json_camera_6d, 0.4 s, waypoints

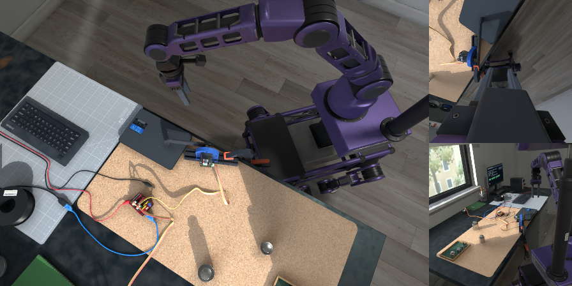R -87 -148 899, 18 36 91, -1 -93 37, 32. Camera 1020, 0 -36 -93
{"arm": {"position": [-0.087, -0.148, 0.899], "rotation": [-0.983, 0.081, 0.165, -0.014, -0.928, 0.373], "gripper": 0.032}}

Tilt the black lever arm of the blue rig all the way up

{"arm": {"position": [-0.122, -0.032, 0.969], "rotation": [-0.956, -0.014, 0.292, 0.123, -0.926, 0.358], "gripper": 0.032}}
